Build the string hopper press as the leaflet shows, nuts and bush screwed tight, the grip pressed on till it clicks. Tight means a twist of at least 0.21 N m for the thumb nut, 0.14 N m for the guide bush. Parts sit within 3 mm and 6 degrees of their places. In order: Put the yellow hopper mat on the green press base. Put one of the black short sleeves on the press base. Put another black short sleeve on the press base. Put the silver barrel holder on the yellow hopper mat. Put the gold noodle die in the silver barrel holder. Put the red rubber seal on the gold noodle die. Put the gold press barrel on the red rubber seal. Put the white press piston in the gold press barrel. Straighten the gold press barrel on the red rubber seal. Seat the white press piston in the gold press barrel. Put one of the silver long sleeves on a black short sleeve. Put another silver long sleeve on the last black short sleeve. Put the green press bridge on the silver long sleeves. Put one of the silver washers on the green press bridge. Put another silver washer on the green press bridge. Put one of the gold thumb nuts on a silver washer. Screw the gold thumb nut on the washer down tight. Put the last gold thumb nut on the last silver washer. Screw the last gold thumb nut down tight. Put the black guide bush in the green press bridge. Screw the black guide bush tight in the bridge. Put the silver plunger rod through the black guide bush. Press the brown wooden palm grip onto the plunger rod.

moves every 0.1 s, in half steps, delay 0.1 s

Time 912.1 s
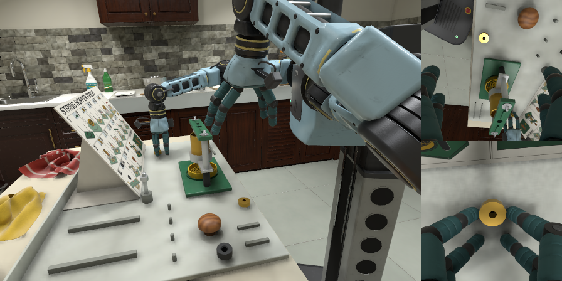C520 R451587470498600499485500599029t518478631i519524631m481517631r481484631e518519503 L517533373489597523407498463112t518566631i519434631m481433631r481566631e552519303

Rt500499500m500496500r500505500
Rm500496500
Rm500496500r500505500
Ri500499500m500496500r500505500
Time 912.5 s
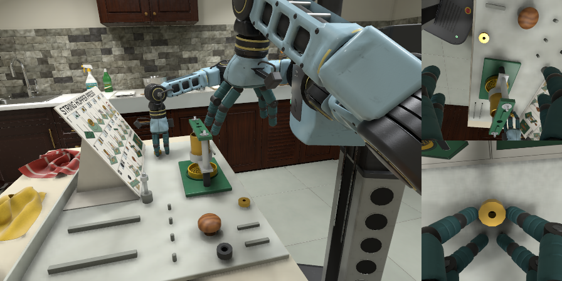C520 R451587470498600499485500599030t518477631i519523631m481512631r481489631e518519503 L517533373489597523407498463112t518566631i519434631m481433631r481566631e552519303

Rm500496500
Rm500496500r500505500
Rt500501500i500497499m500498499r500502499
Rt500507499i500489497m500492497r500509496
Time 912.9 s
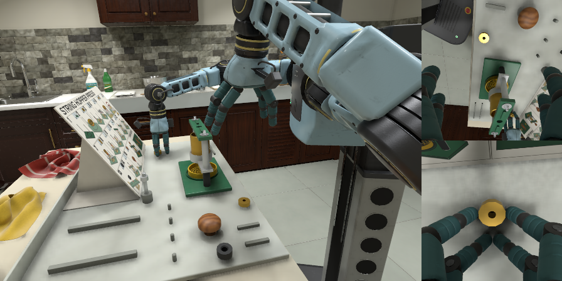C520 R451587470498600499485500599029t518477631i519523631m481509631r481494631e518519503 L517533373489597523407498463112t518566631i519434631m481433631r481566631e552519303

Rt500512497i500481494m500485493r500515492
R502494501t500513496i500480493m500483491r500517491
R502478501t500513496i500480493m500483491r500517491
R504458501
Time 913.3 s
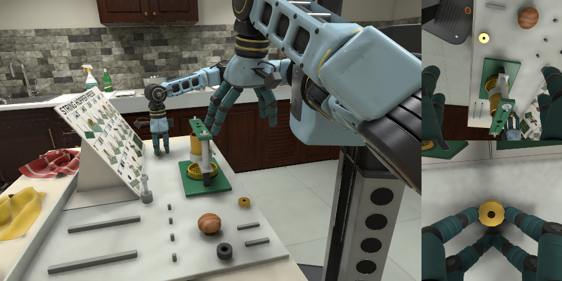C520 R451586470498600499485500599025t518479631i519520631m481507630r481496630e518519503 L517533373489597523407498463112t518566631i519434631m481433631r481566631e552519303

R512436497
R519418493
R528410488
R532406483
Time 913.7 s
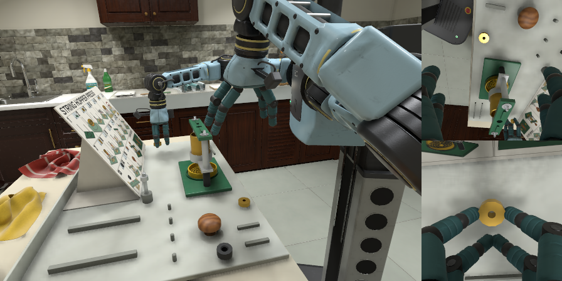C520 R452576469498600499485500599024t518480631i519520631m481507630r481496630e519515505 L517533373489597523407498463112t518566631i519434631m481433631r481566631e552519303

R536406481500500500500e511446511
R536406481
R536404481
R538404479
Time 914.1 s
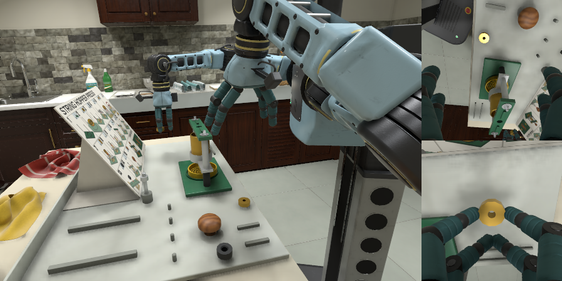C520 R458558466497600499486500599024t518480631i519520631m481507630r481496630e522504509 L517533373489597523407498463112t518566631i519434631m481433631r481566631e552519303

R537404477
R540410474
R548422470
R556440463
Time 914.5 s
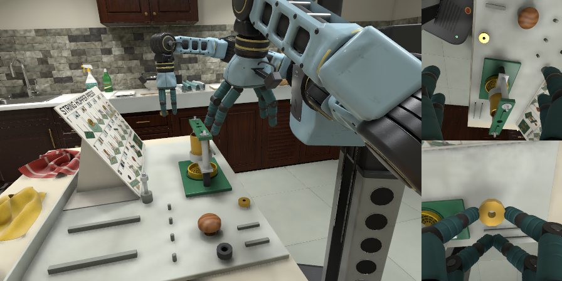C520 R464545462497600499486500599024t518480631i519520631m481507630r481496630e523498509 L517533373489597523407498463112t518566631i519434631m481433631r481566631e552519303

R566460454
R573476448
R580486444
R584490443
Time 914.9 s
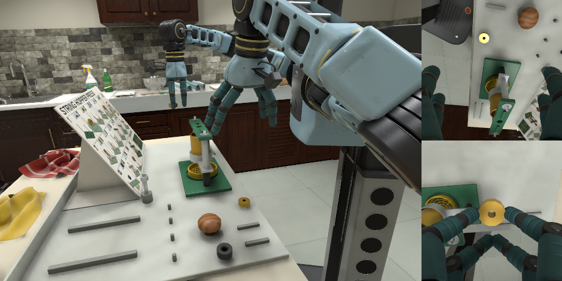C520 R476538453497600500485500599024t518480631i519520631m481507630r481496630e526493510 L517533373489597523407498463112t518566631i519434631m481433631r481566631e552519303

R583496441e507482494
R576500445
R564508453
R548514466
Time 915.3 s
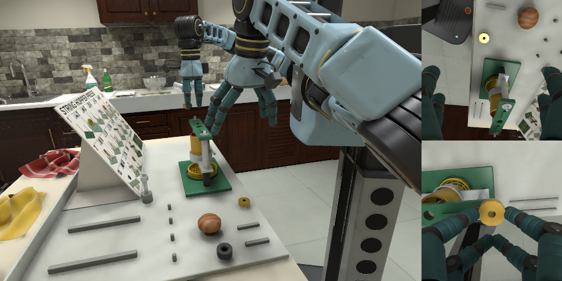C520 R489538443497600500485500599024t518480631i519520631m481507630r481496630e527490509 L517533373489597523407498463112t518566631i519434631m481433631r481566631e552519303

R528520482
R515522494t500511496i500481493m500484492r500515492
R506516500t500507498i500487496m500490495r500510495
Rt500505498i500491497m500494497r500506497
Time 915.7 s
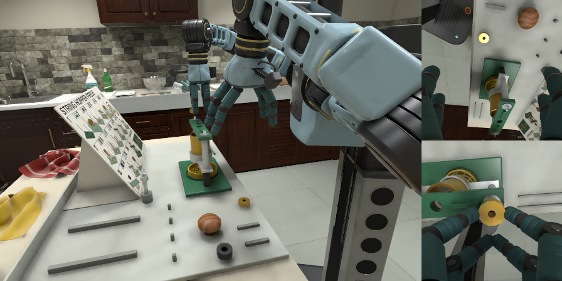C520 R492541441498600500485500599024t518480631i519520631m481507630r481496630e526491508 L517533373489597523407498463112t518566631i519434631m481433631r481566631e552519303

R502502501
hold
Rt500505499
hold
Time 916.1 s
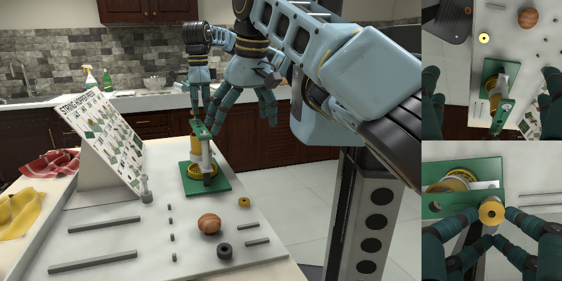C520 R492541441498600499485500599025t518479630i519521631m481507630r481495630e526491508 L517533373489597523407498463112t518566631i519434631m481433631r481566631e552519303

R501500504
R500500506
hold
R501500504
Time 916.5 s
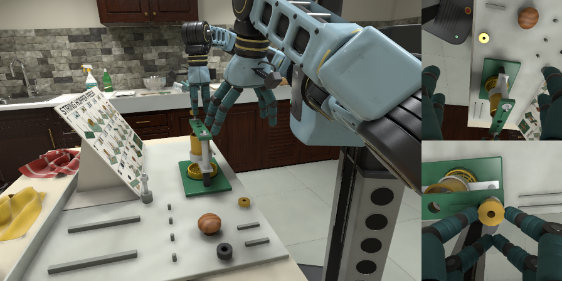C520 R492542441498600499485500599025t518479631i519520631m481507630r481495630e526491509 L517533373489597523407498463112t518566631i519434631m481433631r481566631e552519303

R502500501
R502502501
R502502501
R502502501
R502502501
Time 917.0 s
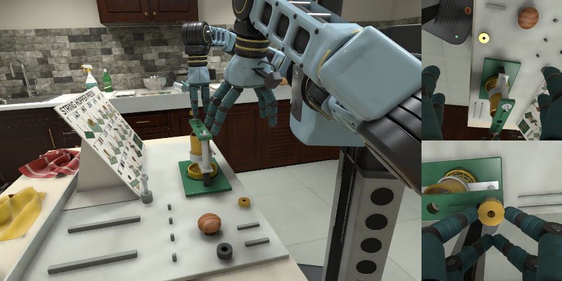C520 R492542441498600499485500599025t518479631i519520631m481507630r481495630e526492509 L517533373489597523407498463112t518566631i519434631m481433631r481566631e552519303

R502504501
hold
R502504501
hold
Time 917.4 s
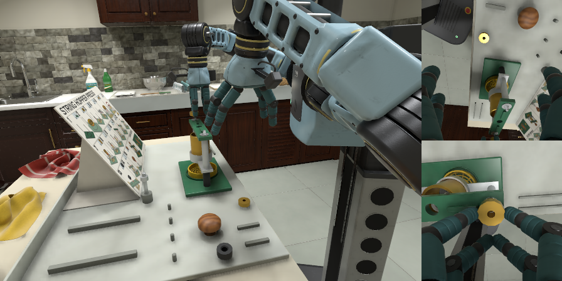C520 R492543441498600499485500599025t518479631i519520631m481507630r481495630e526492509 L517533373489597523407498463112t518566631i519434631m481433631r481566631e552519303

R502502501
R502502501
R502504501
hold
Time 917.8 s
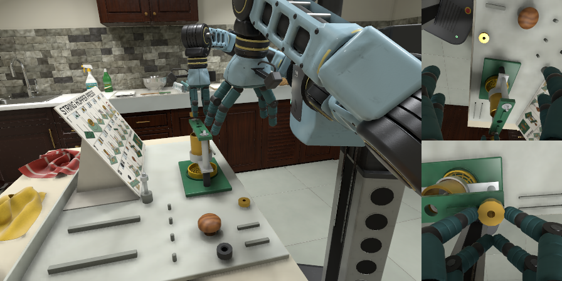C520 R492543441498600499485500599025t518479631i519520631m481507630r481495630e526492509 L517533373489597523407498463112t518566631i519434631m481433631r481566631e552519303

hold
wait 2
R502500501
hold
R502502501
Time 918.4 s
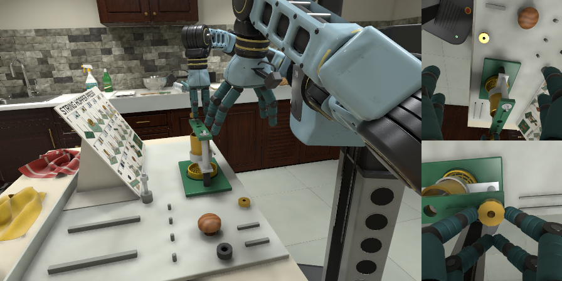C520 R492544441498600499485500599026t518479631i519520631m481507630r481495630e526492509 L517533373489597523407498463112t518566631i519434631m481433631r481566631e552519303

Rt500506498i500491498
R502502501
hold
hold
Rt500506499i500489497m500492497r500508497
Rt500508498i500487496m500490495r500510495
Rt500509497i500485495m500488494r500512494
R502502501t500511497i500483494m500486493r500514493
Rt500512496i500481493m500484492r500515492
Rt500512496i500480493m500483492r500516491
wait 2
R501502502500504500500
R502500499500520500500
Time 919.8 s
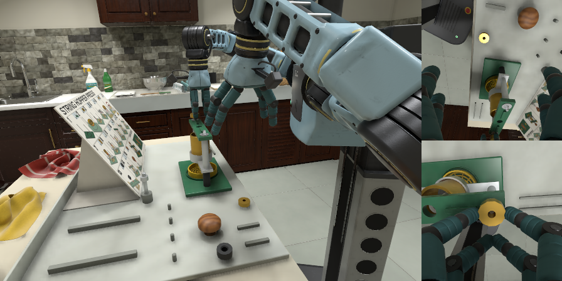C520 R492544441498600499486500599024t518480630i519520631m481507630r481496630e526493509 L517533373489597523407498463112t518566631i519434631m481433631r481566631e552519303

R501500496500536500500
R500502494500546500500
R500500494500550500500
R500500494500550500500
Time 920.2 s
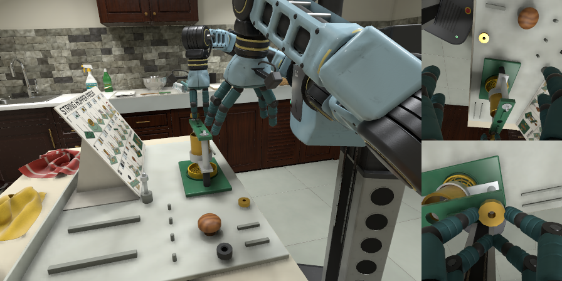C520 R492544440498600500505500600024t518480630i519520631m481506630r481496630e526491508 L517533373489597523407498463112t518566631i519434631m481433631r481566631e552519303

R500500494500550500500
R500502494500550500500
R500500494498550501500
R500500494498550501500
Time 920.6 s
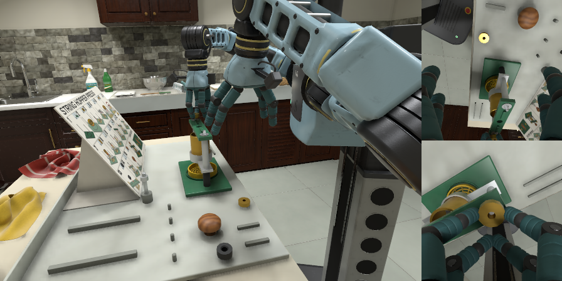C520 R491544438498600501534500594023t518480630i519520631m481506630r481496630e526490506 L517533373489597523407498463112t518566631i519434631m481433631r481566631e552519303

R498500494498550501500
R498500494500550500500
R498500494500546500500
R499500496500530500500
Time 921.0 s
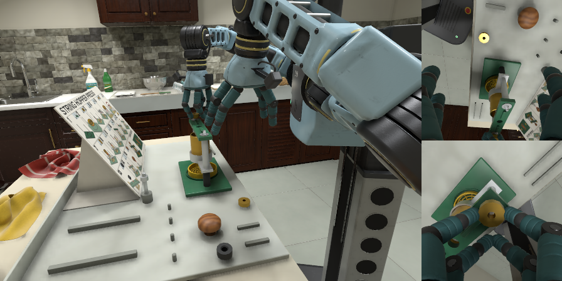C520 R491544437498600501557501582023t518480630i519520631m481506630r481496630e526489505 L517533373489597523407498463112t518566631i519434631m481433631r481566631e552519303

R500500500
hold
hold
R502500501500502500500
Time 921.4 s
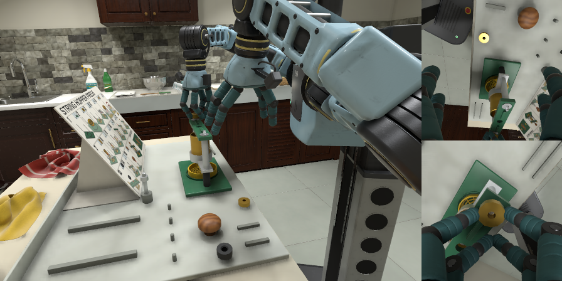C520 R490544437498600501567500574023t518480630i519520631m481506630r481496630e526489504 L517533373489597523407498463112t518566631i519434631m481433631r481566631e552519303

R500500500500512500500
R499500498500528500500
R497502497500542500500
R495500497498548501500
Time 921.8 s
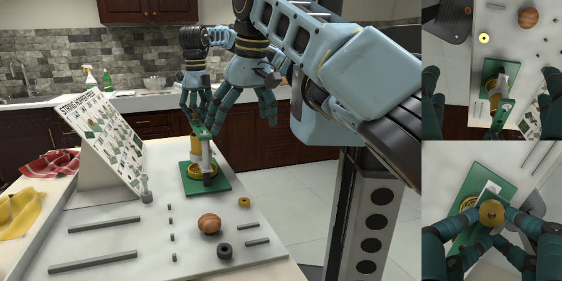C520 R490544436498600502574500567023t518480630i519520631m481506630r481496630e526488504 L517533373489597523407498463112t518566631i519434631m481433631r481566631e552519303

R495500497498550501500
R495502497500550500500
R495502497500550500500i499480492
R493500498500550500500
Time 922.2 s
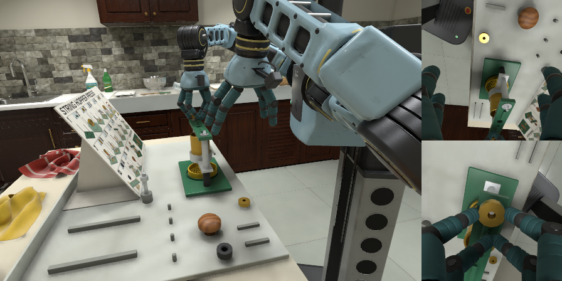C520 R489545435499600502592500540023t518480630i519520631m481506630r481496630e526487502 L517533373489597523407498463112t518566631i519434631m481433631r481566631e552519303

R494500500500550500500
R494500500500550500500
R494500500501550502500
R494500502499550502500
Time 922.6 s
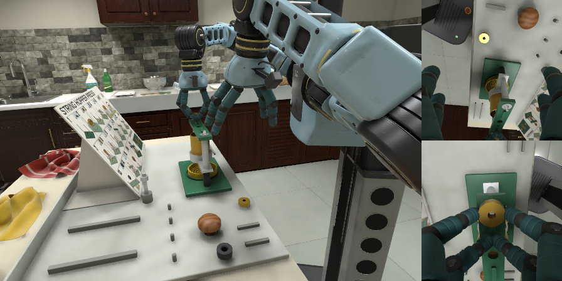C520 R487544435500600503599500511023t518480630i519520631m481506630r481496630e527486500 L517533373489597523407498463112t518566631i519434631m481433631r481566631e552519303

R494500502499550502500
R492500502498550501500i499480492
R492502502500550500500i499481492
R493500504500550500500i499480492
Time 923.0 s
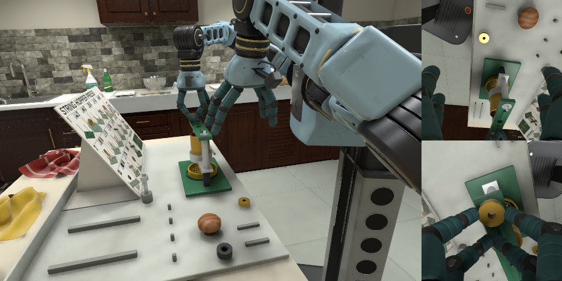C520 R486544435500600502599501485023t518480630i519520631m481506630r481496630e527485500 L517533373489597523407498463112t518566631i519434631m481433631r481566631e552519303

R493500504500550500500i499480492
R493500504500550500500i499480492
R493502506500550500500i499480492
R495502505500550500500i499480492
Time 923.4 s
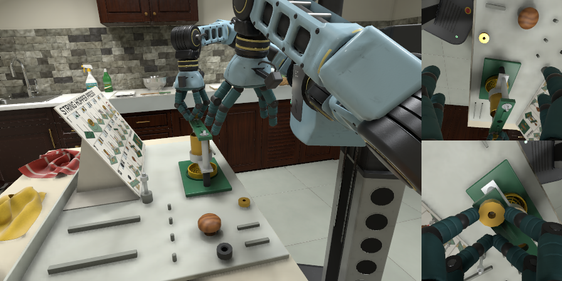C520 R484545435501600502589500454023t518480630i519520631m481506630r481496630e528484498 L517533373489597523407498463112t518566631i519434631m481433631r481566631e552519303

R496500507501550502500i499480492
R496500507501550502500i498481492
R496500507500550500500i498481492
R496500507498550501500i498481492
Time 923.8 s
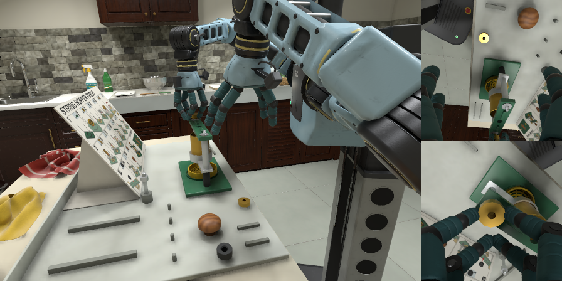C520 R483545436501600503574501432023t518480630i519519631m481506630r481496630e528483498 L517533373489597523407498463112t518566631i519434631m481433631r481566631e552519303

R496500509498550501500i498481493
R496500509501550502500i498481493
R496500509500550500500i498481493
R498502509500550500500i498480493
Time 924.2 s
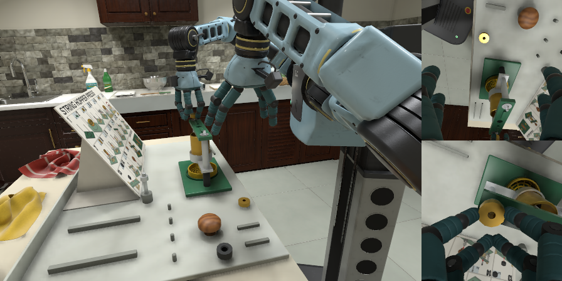C520 R482545437502600502551501414023t518480630i519519631m481506630r481496630e529481498 L517533373489597523407498463112t518566631i519434631m481433631r481566631e552519303

R499500511500550500500i498481493
R499500511500550500500i498480492
R499502511500550500500i498480492
R501500510501550502500i498480492
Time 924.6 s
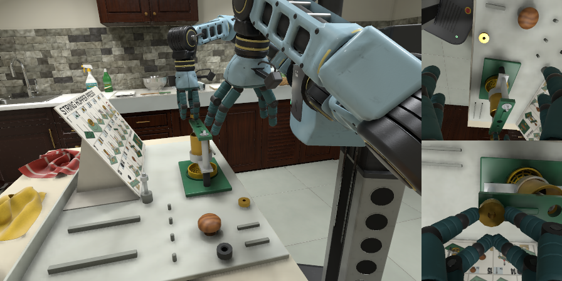C520 R481545439503600501519500402023t518481630i519520631m481506630r481496630e530480497 L517533373489597523407498463112t518566631i519434631m481433631r481566631e552519303

R501500510501550502500i498480492
R501500510500550500500i498481492
R503502510500550500500i498480492
R503500512500550500500i498481492
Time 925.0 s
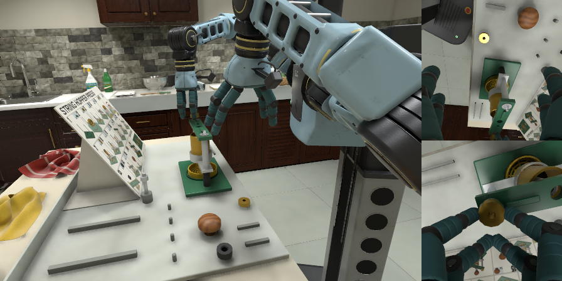C520 R481545440503600501494501400023t518480630i519519630m481506630r481496630e531478497 L517533373489597523407498463112t518566631i519434631m481433631r481566631e552519303

R503500512501550502500i498481493
R505500511500550500500i498481493
R505500511500550500500i498481493
R505500511500550500500i498481493
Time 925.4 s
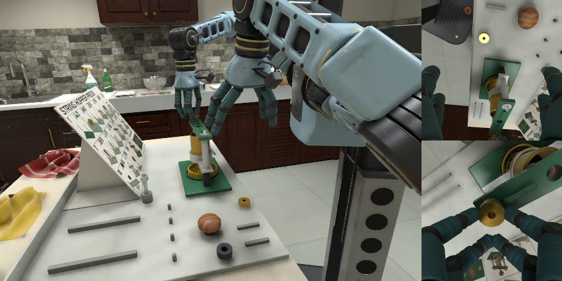C520 R481545442502600500465501406023t518481630i519519631m481506630r481496630e533476497 L517533373489597523407498463112t518566631i519434631m481433631r481566631e552519303

R504500507501538502500i498480492
R504502505500522500500i498481492
Ri498481492
R503500503500502500500i498481493
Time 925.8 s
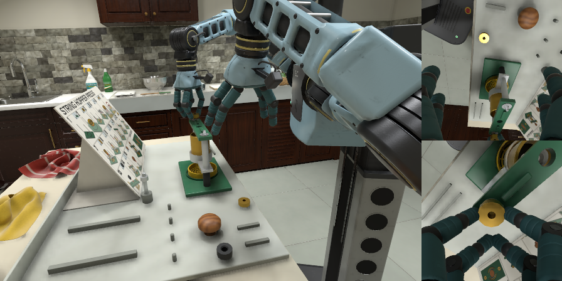C520 R481545443502600499446501416023t518480630i519519630m481506630r481496630e534475497 L517533373489597523407498463112t518566631i519434631m481433631r481566631e552519303

Ri498481493
Ri498481493
Rt500507498i499487496m500489495r500511495
Rt500502500i500497499m500497499r500503499
Rt500498500i500501500m500502500r500498500
Rt500496500i500503500m500504500r500497500
Rt500493500i500506500m500509500r500491500
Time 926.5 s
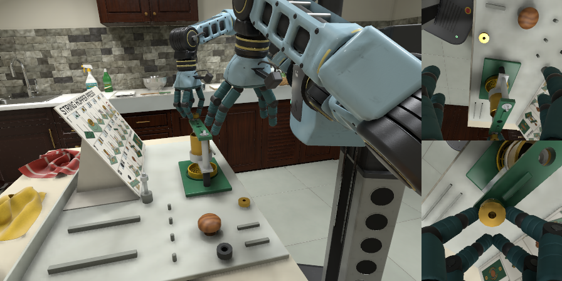C520 R481545443502600499446501416026t518479630i519522631m481508631r481494631e534474497 L517533373489597523407498463112t518566631i519434631m481433631r481566631e552519303

R502500501t500485501i500516500m500522501r500476501
Rt500490501i500512500r500477501
Rt500496500i500505500m500515500
Rr500491499
